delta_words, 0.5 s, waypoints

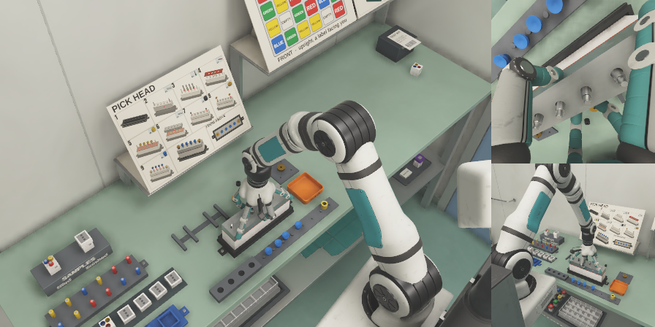R 32 1316 885, 0 100 0, -67 0 75, 58, tips 0 -33 144, 104 -35 137, 18 34 145, -18 34 145, -106 -36 135. Camera 1409, 0 78 63, 100 0 0

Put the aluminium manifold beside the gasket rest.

R up 14 tipaway 0 close 15t500530483i491505506m492468487r508468486l507504506
